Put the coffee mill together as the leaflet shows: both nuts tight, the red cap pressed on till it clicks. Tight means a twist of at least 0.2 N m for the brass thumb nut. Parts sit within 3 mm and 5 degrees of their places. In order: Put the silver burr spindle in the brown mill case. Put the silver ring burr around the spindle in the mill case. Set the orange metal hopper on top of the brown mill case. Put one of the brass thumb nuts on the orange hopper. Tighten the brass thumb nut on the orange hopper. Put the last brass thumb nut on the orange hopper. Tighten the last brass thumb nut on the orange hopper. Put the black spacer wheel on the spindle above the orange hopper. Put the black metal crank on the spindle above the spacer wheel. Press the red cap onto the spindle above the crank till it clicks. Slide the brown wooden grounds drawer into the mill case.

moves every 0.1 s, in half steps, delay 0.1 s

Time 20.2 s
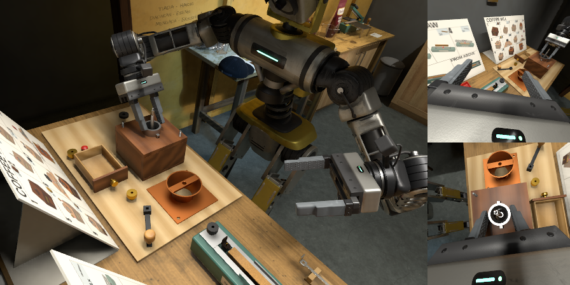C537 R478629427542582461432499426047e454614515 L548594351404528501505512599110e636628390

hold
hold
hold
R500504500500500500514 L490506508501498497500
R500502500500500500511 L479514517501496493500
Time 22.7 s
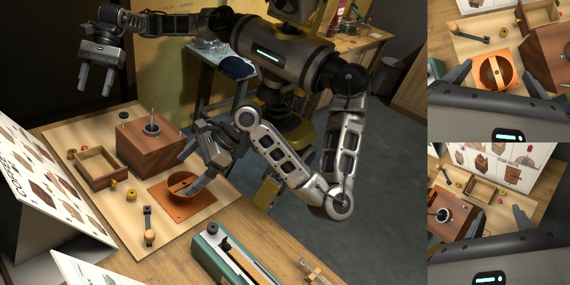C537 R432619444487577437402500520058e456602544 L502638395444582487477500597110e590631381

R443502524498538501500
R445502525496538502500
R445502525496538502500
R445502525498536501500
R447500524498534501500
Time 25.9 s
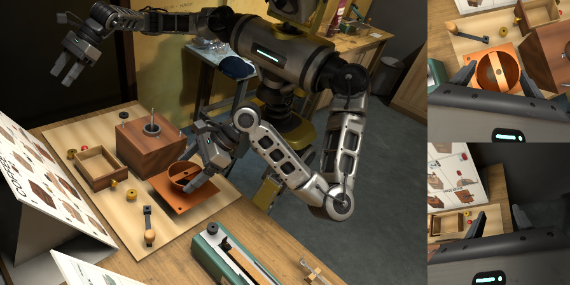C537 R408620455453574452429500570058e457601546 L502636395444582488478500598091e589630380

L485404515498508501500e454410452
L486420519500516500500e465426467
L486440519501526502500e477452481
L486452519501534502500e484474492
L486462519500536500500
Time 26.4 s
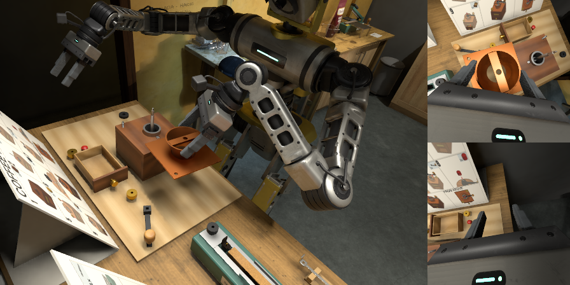C537 R407620455453574452429500570058e457601547 L498614400443582494490500599091e577611370

L485464521499536503500
L482466525499536503500
L482468525500536500500
L481470527500538500500
L479474528501536502500
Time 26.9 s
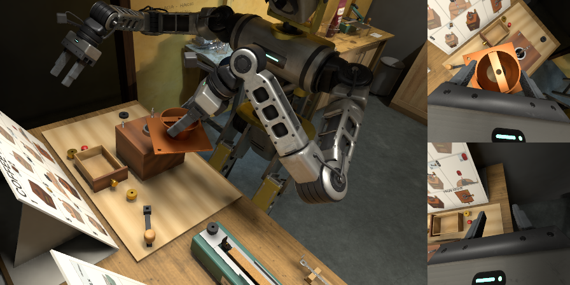C537 R408620455453574452429500570058e457601546 L494605406445582514524500597091e572606370

L478476531501536502500
L478480531500536500500
L478484531498536501500
L477486533499536503500
L477488533501538502500
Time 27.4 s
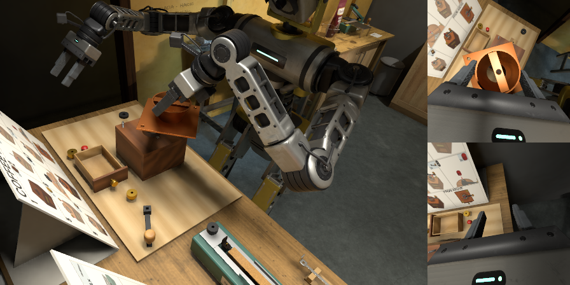C537 R407620456453574452429500570058e457601546 L488599414453582532556500583091e563602373

L476490531500538500500
L476490531500536500500
L477492533500536500500
L479498533500536500500
L478502531500536500500
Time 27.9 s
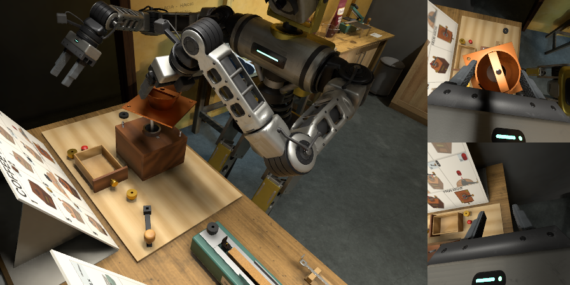C537 R407620455453574452429500570058e457601546 L482597423466582546581500559091e553597379

L481510527501536502500
L484520524501536502500e479486517
L491532515500530500500e488494512
L497540508498524501500
L501550502
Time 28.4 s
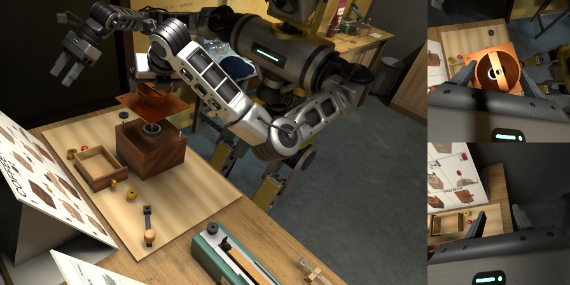C537 R407620455453574452429500570058e457600547 L477602429483582555596500529091e546594384

L502554499500504500500
L501544497
L502528499
L500510500
hold
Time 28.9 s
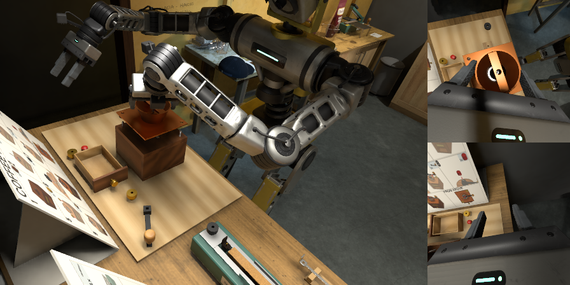C537 R407620455453574452429500570058e457600547 L477614430486582556597500523091e548600385

hold
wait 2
L502498499500502500500
L502500499
L500508500502502499500
L500516500
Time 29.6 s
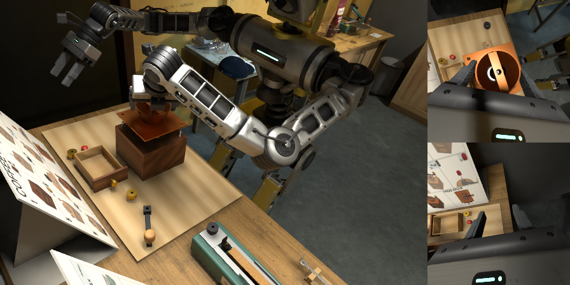C537 R407620456453574452429500570058e457600547 L477614430487582555597500523091e548600385

L500520500
L502522499
L502524499
L500524500
L500520500
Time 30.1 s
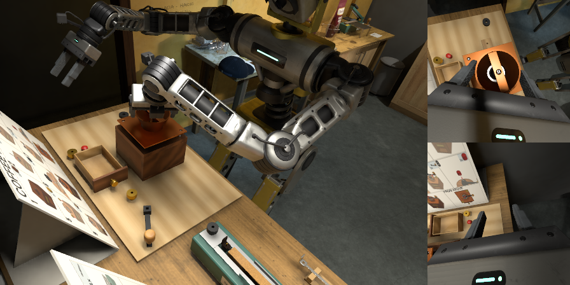C537 R407620455453574452429500570058e457600547 L477620430488582556598500522091e549604385

L500514500
L500506500
hold
hold
L500502500500500500514
L500502500500500500513
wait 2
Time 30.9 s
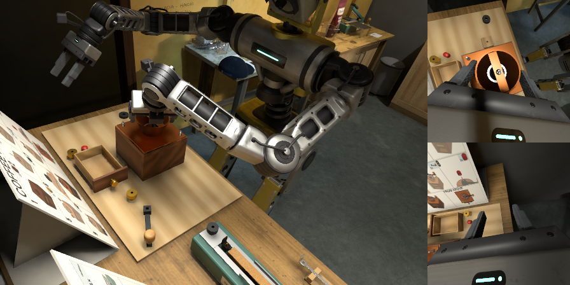C537 R408619456453574452429500570058e457600547 L477624430488582556598500522091e550605385

hold
hold
L500492500
L500480500
L500470494496498500500
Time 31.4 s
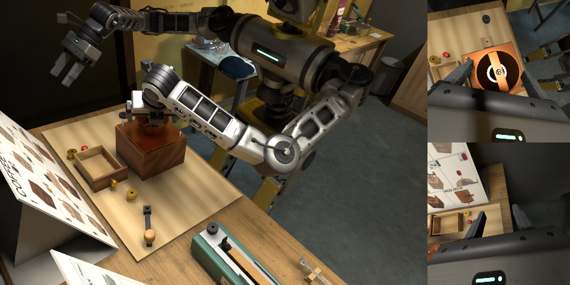C537 R408620456453574452429500570058e457600547 L477624430488582556598500522104e550605385

L499466481493496499500
L495472457486494497500
L489486427478492494500
L486500404473488492500
L485512391470486491500
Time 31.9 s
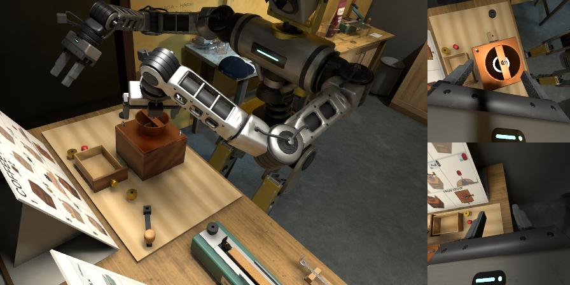C537 R408620456453574452429500570058e457600547 L476617421487588547596500526104e548597383

L486528393468486490460
L488550403467486488460
L491572421469486487460
L493588442469486489478
L497592462472488490500
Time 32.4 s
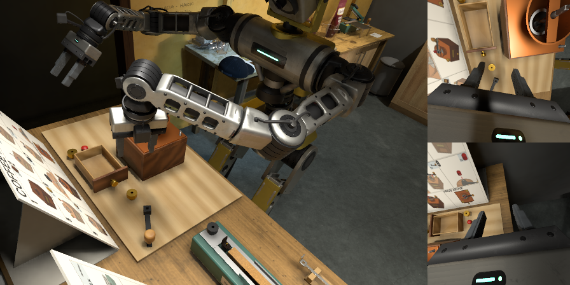C537 R408620456453574452429500570058e457600547 L473627394493598519592499539059e547590383

L501580480476490490500
L501558491484492492500
L499536498e492518512
L500520500496500500500e498516505
hold
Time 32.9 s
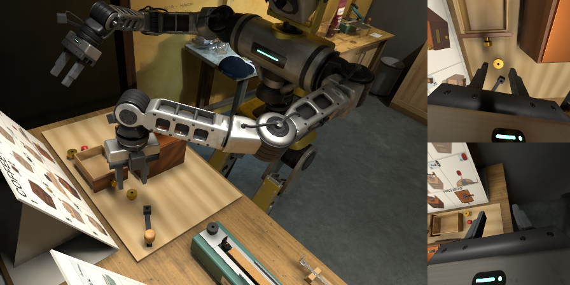C537 R407620456453574452429500570058e457600547 L472645389500600501589500546046e544595387

L500500500500500500500
hold
hold
hold
L500508500
L499518498
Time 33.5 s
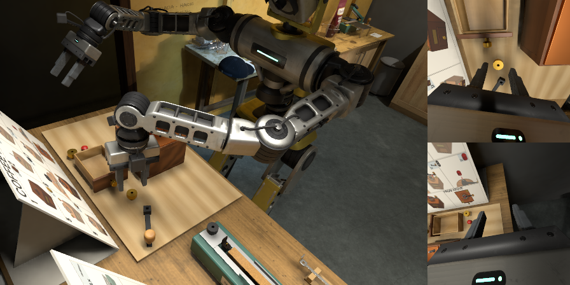C537 R408620456453574452429500570058e457601546 L472646389500600500589500546046e544596387

L499530498
L500536500
L500532500
L500522500
L500512500498500501500
